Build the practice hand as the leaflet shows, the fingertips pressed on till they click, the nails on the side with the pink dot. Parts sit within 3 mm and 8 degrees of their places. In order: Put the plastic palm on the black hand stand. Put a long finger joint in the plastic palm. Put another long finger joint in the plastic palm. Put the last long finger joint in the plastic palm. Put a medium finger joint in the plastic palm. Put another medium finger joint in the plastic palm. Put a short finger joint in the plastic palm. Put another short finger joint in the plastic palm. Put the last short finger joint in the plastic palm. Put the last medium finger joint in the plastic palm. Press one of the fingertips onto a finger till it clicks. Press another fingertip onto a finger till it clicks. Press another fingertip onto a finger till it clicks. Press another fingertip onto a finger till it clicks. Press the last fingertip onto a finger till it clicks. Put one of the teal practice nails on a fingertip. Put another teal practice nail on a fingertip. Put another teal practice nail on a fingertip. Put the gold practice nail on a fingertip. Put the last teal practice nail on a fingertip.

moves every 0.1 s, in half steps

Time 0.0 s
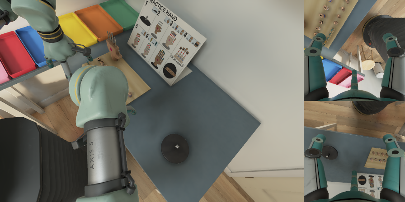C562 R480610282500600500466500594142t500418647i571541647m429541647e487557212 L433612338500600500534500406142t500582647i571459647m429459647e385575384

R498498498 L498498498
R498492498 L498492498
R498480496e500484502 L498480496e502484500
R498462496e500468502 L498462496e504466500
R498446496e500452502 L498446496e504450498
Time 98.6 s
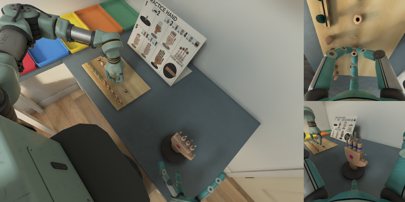C562 R541628258515500599586550487142t500391627i596555629m404555629e515633132 L467660366500600500524500597011t500514646i512493646m489494646e399584361

hold
hold
L498494498
L498490498m512506493
L498480500
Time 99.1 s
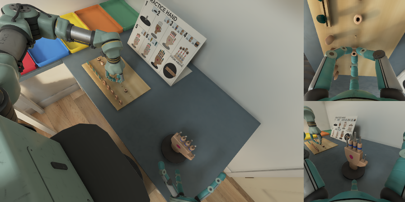C562 R541628258515500599586550487142t500391627i596555629m404555629e515633132 L467660366500600500524500597011t500514646i512493646m489494646e399584361

L498470500
L500458500
L500448498
L502436496t500493497i489506494m510504495
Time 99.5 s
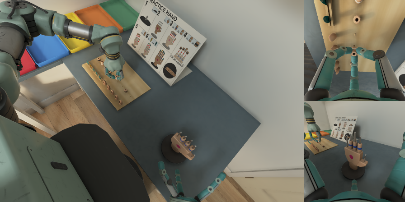C562 R541628258515500599586550487142t500391627i596555629m404555629e515633132 L467653366500600500524500597011t500514646i512493646m489494646e398581361

L503428490500500502500t500495497i491505495m508503496
L509418483
L520412471
L539416454
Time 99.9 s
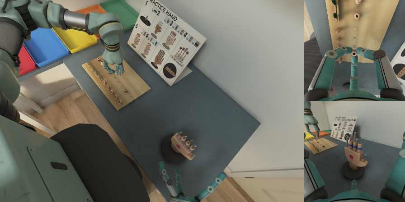C562 R541628258515500599586550487142t500391627i596555629m404555629e515633132 L469639364500600500524500597011t500514645i512493646m489494646e399576362

L554424439
L564438428t500494498
L569448424e585480513
L573456420
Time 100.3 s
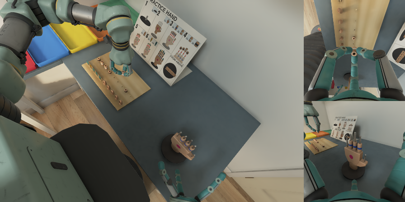C562 R541628258515500599586550487142t500391627i596555629m404555629e515633132 L480626351500600500524500597011t500514646i512493646m489494646e412572365

L573458416
L573456412498500500500
L572454410
L571456412
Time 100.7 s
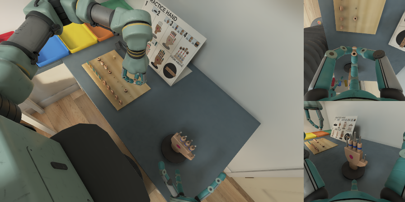C562 R541628258515500599586550487142t500391627i596555629m404555629e515633132 L494619336499600500524500597011t500514646i512493646m489494646e432569365

L571458414
L571460414
L569462414
L567466412
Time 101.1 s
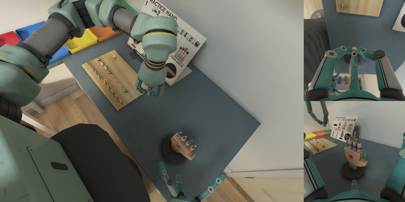C562 R541628258515500599586550487142t500391627i596555629m404555629e515633132 L508611320499600500524500597011t500514646i512493646m489494646e453565360

L569472412
L573478412
L575482414
L577486415
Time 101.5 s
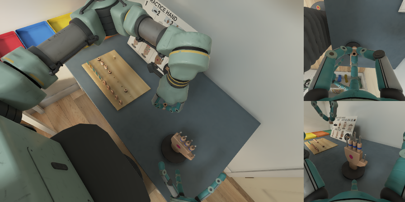C562 R541628258515500599586550487142t500391627i596555629m404555629e515633132 L522607303499600500524500597011t500514646i512493646m489494646e473562350

L579488413
L579494413
L577500415
L575506418
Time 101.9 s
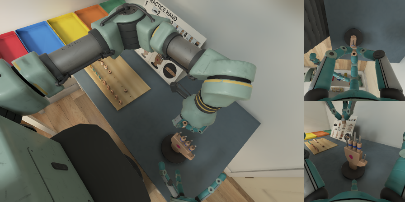C562 R541628258515500599585550487142t500391627i596555629m404555629e515633132 L538606287499600500524500597011t500514646i512493646m489494646e489560335

L573510420t500492496i489506494m510504495e567510414
L565512426t500491496i487507493m511505495
L552518435t500491495i487507492m512505494
L535532456
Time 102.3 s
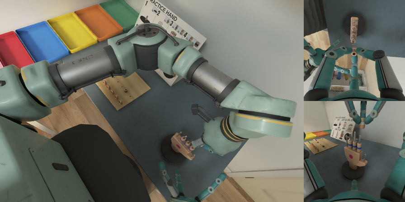C562 R541628258515500599586550487142t500391627i596555629m404555629e514634132 L551609272499600500524500597011t500513645i512493646m489494646e501561320

L518550475t500495497i491505495m508503496
L507560490
L500558496
L498550498
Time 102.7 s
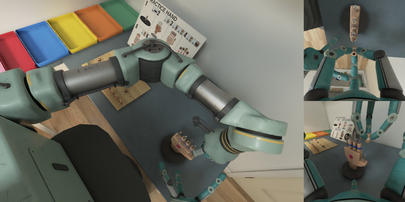C562 R541628258515500599586550487142t500391627i596555629m404555629e514634132 L554619269499600500524500597011t500514645i512493646m489494646e503568317

L496544498
L496536498
L498528500
L498518500
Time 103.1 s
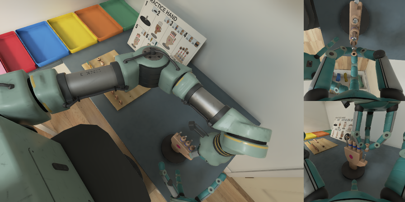C562 R541628258515500599586550487142t500391627i596555629m404555629e514634132 L554627269499600500524500597011t500514645i512493646m489494646e503574316

L496510502
hold
L496500502
hold
hold
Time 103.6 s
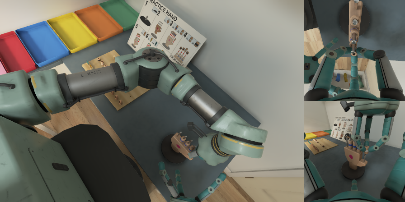C562 R541628258515500599586550487142t500391627i596555629m404555629e514634132 L554629269500600500524500597011t500514645i512493646m489494646e503575317

L496498500500498500500
hold
hold
hold
L494498500
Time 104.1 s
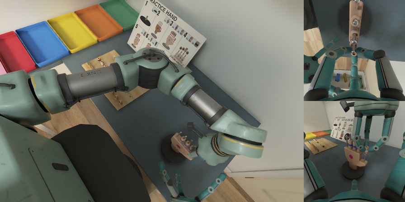C562 R541628258515500599586550487142t500391627i596555629m404555629e514634132 L554629269499600500523500597011t500514645i512493646m489494646e503575317

hold
L494498500
hold
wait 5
L494498500
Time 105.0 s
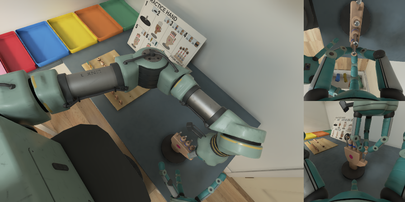C562 R541628258515500599586550487142t500391627i596555629m404555629e514634132 L553629269499600500523500597011t500514645i512493646m489494646e502575317

hold
hold
L496496502
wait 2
L498498500
hold
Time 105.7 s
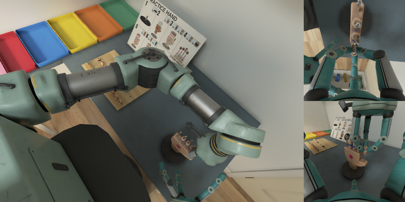C562 R541628258515500599586550487142t500391627i596555629m404555629e514634132 L553629269499600500523500597011t500514645i512493646m489494646e502575317

L498502500
L498502502
L498502502
L498502500
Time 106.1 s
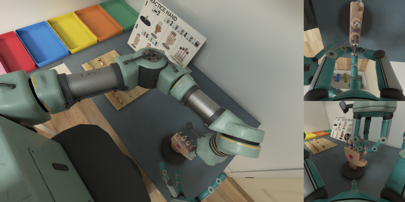C562 R541628258515500599586550487142t500391627i596555629m404555629e514634132 L553630269499600500523500597011t500514645i512493646m489494646e502576317

L498502500
L498504500
L498508500t501495498i489506494
L496496500t501493497i488507493m510505495
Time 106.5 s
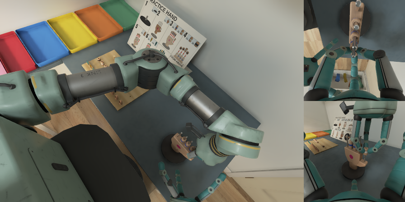C562 R541628258515500599586550487142t500391627i596555629m404555629e514634132 L553631269500600500523500597011t500514645i512493645m489494646e502576317

Lt501493497
Lt501492497m510504495
L498498500t501492497
hold
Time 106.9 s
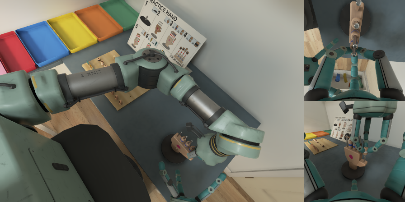C562 R541628258515500599586550487142t500391627i596555629m404555629e514634132 L553630269499600500523500597011t500514646i512493645m489494646e502576317

hold
Lt501495498i490505495m507503497
L496496500
L496496498t501495497
Lt501494497
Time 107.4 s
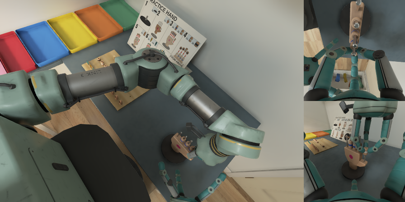C562 R541628258515500599586550487142t500391627i596555629m404555629e514634132 L553630269499600500523500597011t500514646i512493646m488494646e502576317

hold
L496498498
hold
L496500498
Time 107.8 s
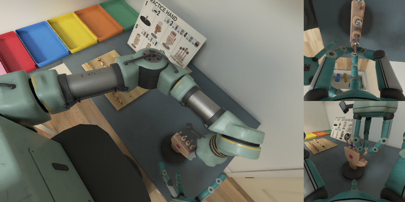C562 R541628258515500599586550487142t500391627i596555629m404555629e514634132 L553630268499600500523500597011t500514646i512493646m488494646e502576317

L498502500
L498504500
L498504500i491506495m508502496
L496502500
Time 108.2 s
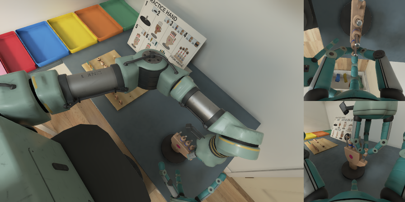C562 R541628258515500599586550487142t500391627i596555629m404555629e514634132 L553631268499600500523500597011t500514646i512493646m488494646e502576317

L496502500
L496504500
L496504500
hold
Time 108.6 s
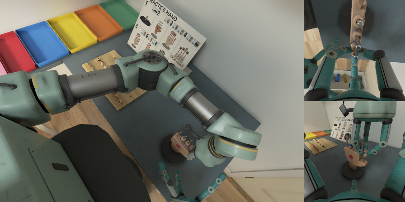C562 R541628258515500599586550487142t500391627i596555629m404555629e514634132 L553632268499600500523500597011t500514646i512493646m488494646e502577317

L496500502
hold
hold
L498498500
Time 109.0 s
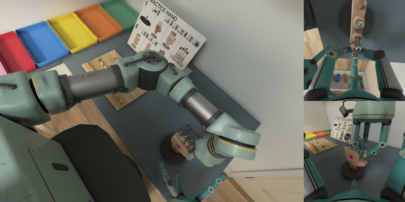C562 R541628258515500599586550487142t500391627i596555629m404555629e514634132 L553633268499600500523500597011t500514646i512493646m488494646e502577317

hold
hold
Lt500497498i495503497m504502498
Lt500499500i499500500m501500500
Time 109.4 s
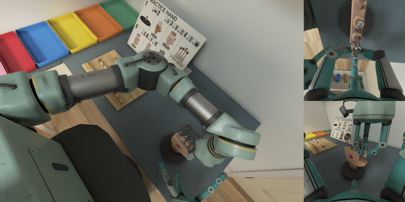C562 R541628258515500599586550487142t500391627i596555629m404555629e514634132 L553633268499600500523500597011t500514646i512493646m488494646e502577317

Lt500501500i501499500m499499500
Lt500503500i502499500m498498500
Lt500504500i503499500m497498500
Lt500503500
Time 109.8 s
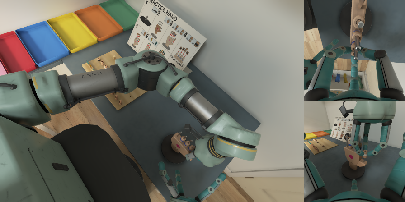C562 R541628258515500599586550487142t500391627i596555629m404555629e514634132 L553633268499600500523500597017t500517646i514492646m486492646e502577317

Lm497498500
Li501499500
Lt500501500i501499500m498499500
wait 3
L496492500t500502501i502499500m499499500
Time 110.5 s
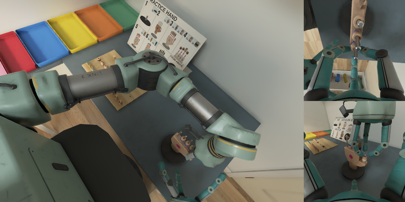C562 R541628258515500599586550487142t500391627i596555629m404555629e514634132 L553633268499600500523500597023t500519646i517491646m483490646e502577317

L496484500
L496472500
L498460502
L500446502
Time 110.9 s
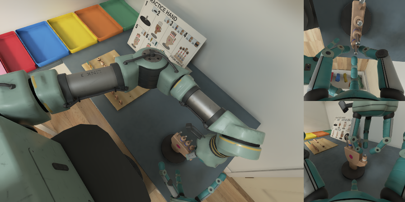C562 R541628258515500599586550487142t500391627i596555629m404555629e514634132 L553628268500600500523500597026t500521647i518490646m482490646e502575317

L500434502
L500418502
L496410506
L476422525
